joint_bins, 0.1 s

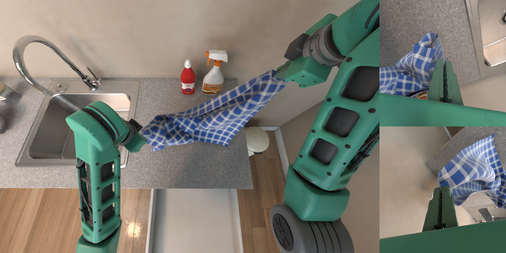R joints 0 -2 90 51 110 159 44, 525 -241 544, 39 -1 -92, -84 41 -36, 3. L joints -9 -39 78 86 114 152 84, 403 184 354, 19 2 -98, 64 76 14, 3. Torso joints 479. Base. Head 0 69. Camera 256 0 846, 36 0 -93, 0 -100 0

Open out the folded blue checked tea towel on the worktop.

129 133 125 129 131 126 127 14 136 132 136 119 129 130 112 14 128 128 128 128 128 128
